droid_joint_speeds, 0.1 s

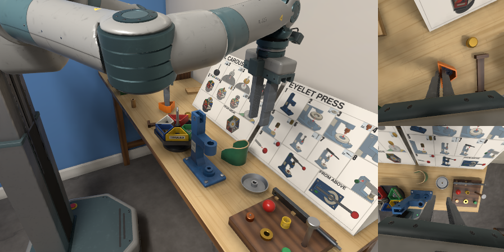R joints 82 54 -76 87 85 -96 22, 650 -420 257, 0 0 -100, 17 -99 0, 35. L joints 72 39 -103 114 66 -74 80, 495 173 34, 0 0 -100, 0 -100 0, 8. Torso joints 850. Base. Camera 331 -933 574, 21 83 -52, 97 -24 1

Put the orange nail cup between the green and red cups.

[0.00, 0.00, 0.00, 0.00, 0.00, 0.00, 0.00, 0.73, 0.10, 0.02, 0.06, 0.11, 0.11, -0.10, 0.03, 1.00, 0.000, 0.000, 0.000, 0.00]
